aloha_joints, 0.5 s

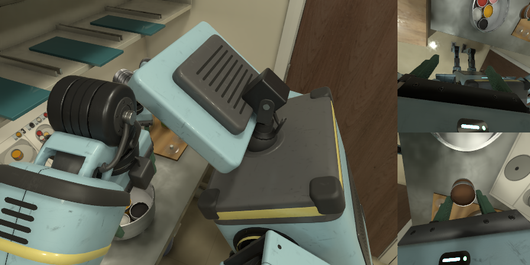R joints 127 31 -82 97 98 -101 -49, 514 -132 992, 0 0 -100, 90 44 0, 55. L joints 144 50 -53 116 -43 115 -93, 309 218 1206, 0 -21 -98, -2 -98 21, 110. Torso joints 366. Base. Camera 129 464 1582, 22 -75 -63, -95 -31 4
[2.506, 0.873, -0.926, 2.018, -0.755, 2.011, -1.629, 1.00, 2.219, 0.538, -1.428, 1.688, 1.703, -1.764, -0.858, 0.50, 0.366, 0.000, 0.000, 0.000]

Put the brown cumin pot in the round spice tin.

[2.509, 0.872, -0.925, 2.017, -0.754, 2.011, -1.628, 1.00, 2.234, 0.274, -1.451, 1.549, 1.702, -1.731, -0.729, 0.40, 0.365, 0.000, 0.000, 0.000]
